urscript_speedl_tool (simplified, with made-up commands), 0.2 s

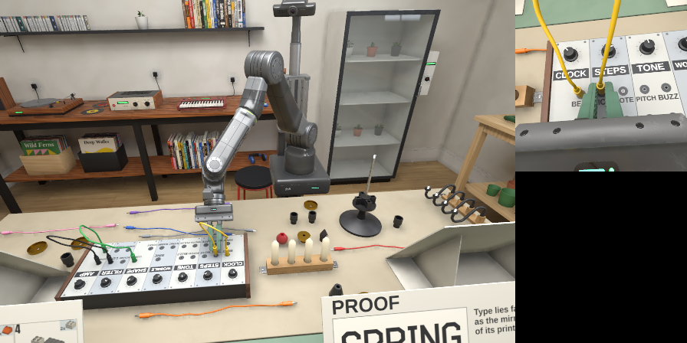R -136 577 580, 5 72 -69, -100 0 -7, 10. Base. Camera 668, -1 49 87, 100 2 0

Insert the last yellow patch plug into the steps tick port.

speedl(in_tool([-0.004, 0.000, 0.007, 0.00, 0.00, 0.00]), a=5)
rq_move(255)
set_base([0.000, 0.000, 0.00])
